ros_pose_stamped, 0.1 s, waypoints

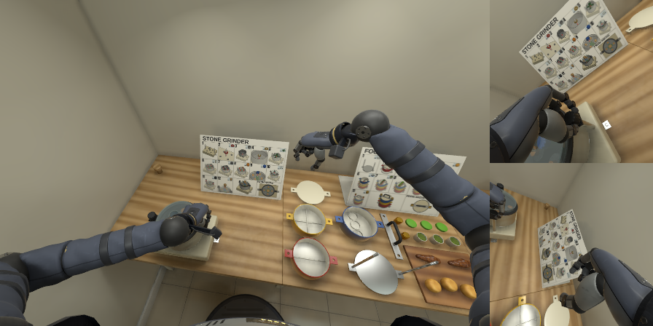R 530 -200 377, 0 0 -100, 70 71 0, 27, tips 14 18 124, 15 75 126, 6 44 74, -10 40 66, -22 39 60. L 406 150 176, 1 0 -100, -99 14 0, 7, tips 10 -31 125, 24 -62 125, 7 -45 70, -10 -42 62, -22 -40 56. Base. Head 0 49. Camera 127 0 830, 66 0 -75, 0 -100 0
right_pose: {position: {x: 0.5299, y: -0.1996, z: 0.3769}, orientation: {x: -0.380, y: -0.925, z: 0.001, w: 0.000}}
right_gripper: {position: 0.0267}
right_thumb: {thumb_x: 0.0143, thumb_y: 0.0178, thumb_z: 0.1240}
right_index: {index_x: 0.0150, index_y: 0.0754, index_z: 0.1256}
right_middle: {middle_x: 0.0061, middle_y: 0.0435, middle_z: 0.0742}
right_ring: {ring_x: -0.0098, ring_y: 0.0402, ring_z: 0.0656}
right_little: {little_x: -0.0215, little_y: 0.0395, little_z: 0.0597}
left_pose: {position: {x: 0.4060, y: 0.1495, z: 0.1755}, orientation: {x: -0.657, y: 0.754, z: -0.002, w: 0.002}}
left_gripper: {position: 0.0071}
left_thumb: {thumb_x: 0.0095, thumb_y: -0.0312, thumb_z: 0.1247}
left_index: {index_x: 0.0244, index_y: -0.0619, index_z: 0.1250}
left_middle: {middle_x: 0.0069, middle_y: -0.0448, middle_z: 0.0697}
left_ring: {ring_x: -0.0098, ring_y: -0.0418, ring_z: 0.0624}
left_little: {little_x: -0.0217, little_y: -0.0404, little_z: 0.0561}
base: {forward: 0.0000, left: 0.0000, turn_left: 0.000}
head: {pan: 0.001, tilt: 0.849}

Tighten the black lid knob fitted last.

right_pose: {position: {x: 0.5306, y: -0.1996, z: 0.3756}, orientation: {x: -0.377, y: -0.926, z: 0.001, w: 0.002}}
right_gripper: {position: 0.0263}
right_thumb: {thumb_x: 0.0136, thumb_y: 0.0170, thumb_z: 0.1240}
right_index: {index_x: 0.0149, index_y: 0.0751, index_z: 0.1256}
right_middle: {middle_x: 0.0060, middle_y: 0.0437, middle_z: 0.0744}
right_ring: {ring_x: -0.0098, ring_y: 0.0400, ring_z: 0.0653}
right_little: {little_x: -0.0218, little_y: 0.0396, little_z: 0.0591}
left_pose: {position: {x: 0.4077, y: 0.1498, z: 0.1755}, orientation: {x: -0.653, y: 0.757, z: 0.001, w: -0.001}}
left_gripper: {position: 0.0000}
left_thumb: {thumb_x: 0.0086, thumb_y: -0.0487, thumb_z: 0.1215}
left_index: {index_x: 0.0233, index_y: -0.0483, index_z: 0.1208}
left_middle: {middle_x: 0.0069, middle_y: -0.0448, middle_z: 0.0690}
left_ring: {ring_x: -0.0099, ring_y: -0.0418, ring_z: 0.0616}
left_little: {little_x: -0.0209, little_y: -0.0406, little_z: 0.0552}
base: {forward: 0.0004, left: 0.0000, turn_left: 0.000}
head: {pan: -0.001, tilt: 0.848}
